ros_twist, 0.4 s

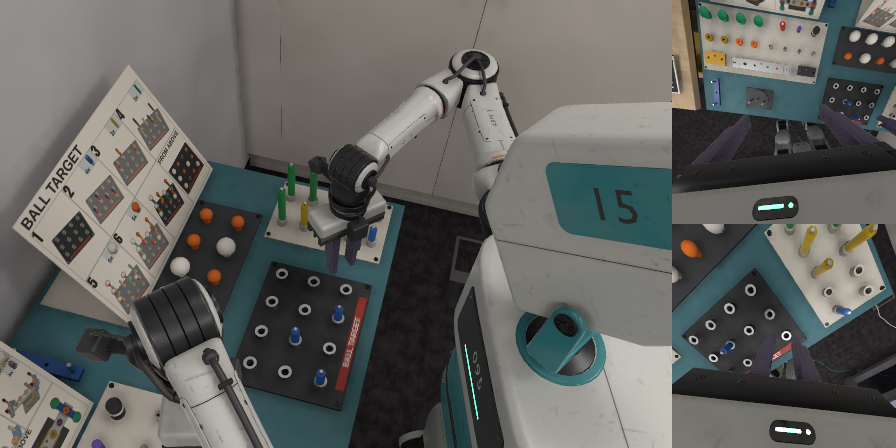R 283 -344 958, 1 1 -100, -88 -48 -1, 29. L 470 59 1216, 0 0 -100, 0 -100 0, 128. Camera 374 313 1949, -7 -60 -80, -100 4 6

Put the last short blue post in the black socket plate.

right_twist: {linear: {x: -0.091, y: -0.181, z: 0.015}, angular: {x: 0.00, y: 0.00, z: 0.00}}
right_gripper: {position: 0.029}
left_twist: {linear: {x: 0.000, y: 0.000, z: 0.000}, angular: {x: 0.00, y: 0.00, z: 0.00}}
left_gripper: {position: 0.128}
